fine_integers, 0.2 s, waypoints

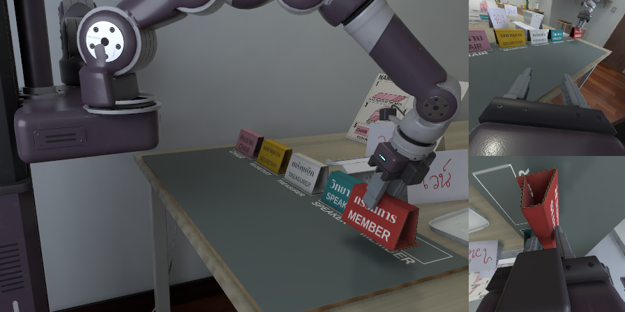R 486 -374 113, 2 44 -90, -100 6 1, 33. L 220 303 102, 64 -74 -19, -76 -65 0, 60. Base. Camera -90 -911 400, 43 86 -27, 89 -45 0
48561,-37416,11283,-19083,20255,4490,3272,21970,30269,10240,18950,-8723,15647,5979,0,0,0

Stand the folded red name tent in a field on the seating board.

53473,-37607,10792,-19075,20266,4377,3067,22065,30316,10192,18941,-8708,15643,5979,-6,1,-1
